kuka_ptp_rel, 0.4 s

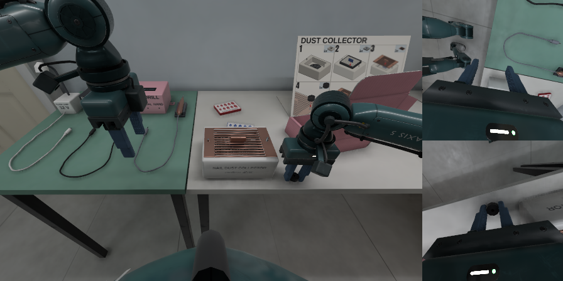R joints 83 58 -85 119 -93 91 -116, 393 -227 15, 0 0 -100, 4 100 0, 26. L joints 106 45 -84 115 108 -101 -17, 378 161 161, 0 0 -100, 100 1 0, 60. Torso joints 244. Base. Head 0 42. Camera 113 0 399, 74 0 -67, 0 -100 0

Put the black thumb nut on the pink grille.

R: PTP_REL {A1 3.89, A2 -0.30, A3 3.11, A4 -0.34, A5 4.88, A6 4.62, A7 0.09}
R: GRIP(0.0)
